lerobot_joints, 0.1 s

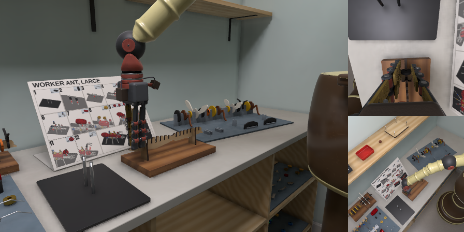R joints -69 49 32 52 0 47 -41, 288 690 94, 0 0 -100, 94 35 0, 24. Torso joints 352. Base. Camera -431 849 338, 90 -36 -23, -37 -93 0
{"j1.pos": -69.5, "j2.pos": 49.0, "j3.pos": 31.9, "j4.pos": 51.6, "j5.pos": 0.0, "j6.pos": 47.2, "j7.pos": -40.9, "grip.pos": 18, "t1.pos": 352.3, "forward.pos": 0.0, "left.pos": 0.0, "turn_left.pos": 0.0}

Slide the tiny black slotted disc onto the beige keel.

{"j1.pos": -69.5, "j2.pos": 49.4, "j3.pos": 31.9, "j4.pos": 51.4, "j5.pos": 0.0, "j6.pos": 47.0, "j7.pos": -40.9, "grip.pos": 15, "t1.pos": 352.3, "forward.pos": 0.0, "left.pos": 0.1, "turn_left.pos": 0.0}
